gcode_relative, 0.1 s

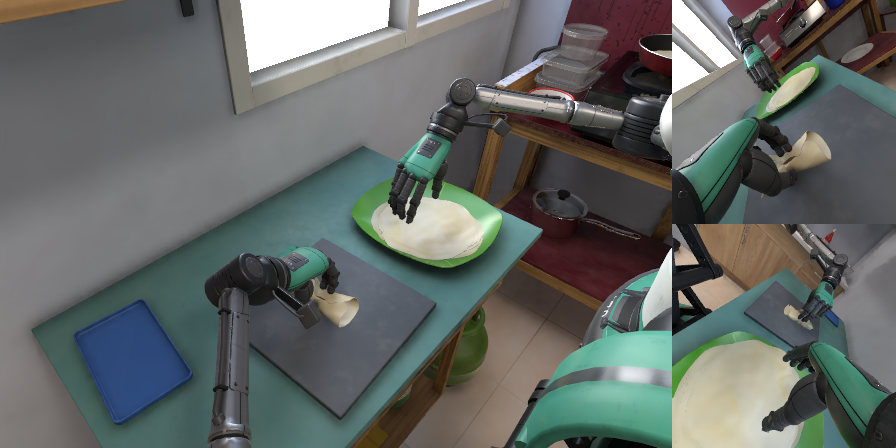R 488 -222 77, 0 0 -100, 1 100 0, 88, tips 14 -4 125, 21 99 126, 4 99 126, -13 99 122, -27 97 106. L 501 66 36, 3 -26 -97, -11 96 -26, 26, tips 15 -26 124, 24 -67 126, 7 -67 125, -10 -41 63, -21 -40 56. Base. Camera 150 411 611, 51 -57 -65, -74 -67 0

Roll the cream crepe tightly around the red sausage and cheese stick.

T1 G91 G1 X0.0 Y0.0 Z0.0 A0.0 B0.0 C0.0 S87.9
T2 G91 G1 X-0.1 Y-1.2 Z0.6 A1.4 B0.2 C0.0 S11.2
